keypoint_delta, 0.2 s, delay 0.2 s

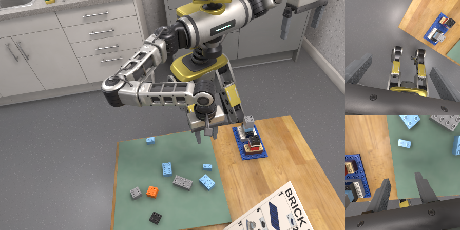R 32 697 541, 0 100 0, -97 0 -24, 46. L 354 437 744, 0 100 0, -92 0 -40, 110. Base. Camera 823, -9 72 69, 99 13 0

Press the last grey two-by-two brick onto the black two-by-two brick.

R415514454498499507502499494 L500500500 B500500500
